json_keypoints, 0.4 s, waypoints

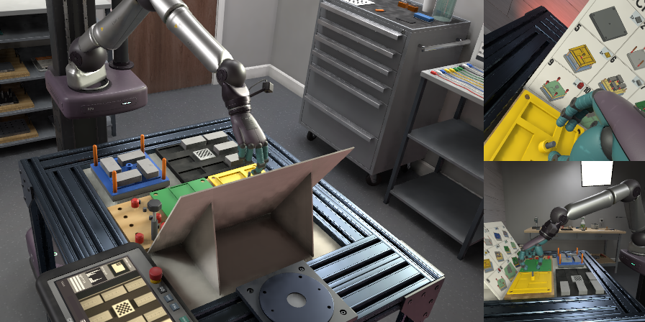R 713 217 941, 0 0 -100, 100 0 0, 34, tips 15 23 124, 23 71 125, 6 73 125, -10 40 66, -22 39 59. Base. Camera 1597 -443 1643, -69 49 -53, 53 84 9
{"arm": {"points": [713.0, 217.1, 1060.9, 685.9, 216.8, 940.9, 739.8, 216.7, 940.9], "thumb": [15.3, 22.8, 124.0], "index": [23.3, 70.7, 125.3], "middle": [6.1, 72.7, 124.5], "ring": [-9.8, 39.9, 66.0], "little": [-21.6, 38.8, 59.2]}, "base": [0.0, 0.0, 0.000]}

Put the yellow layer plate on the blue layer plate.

{"arm": {"points": [710.6, 216.4, 1014.6, 683.9, 216.1, 894.7, 736.8, 216.0, 894.6], "thumb": [15.4, 23.1, 123.9], "index": [23.3, 71.1, 125.2], "middle": [6.1, 71.0, 125.4], "ring": [-9.8, 39.9, 66.5], "little": [-21.4, 38.8, 59.2]}, "base": [0.0, 0.1, 0.000]}
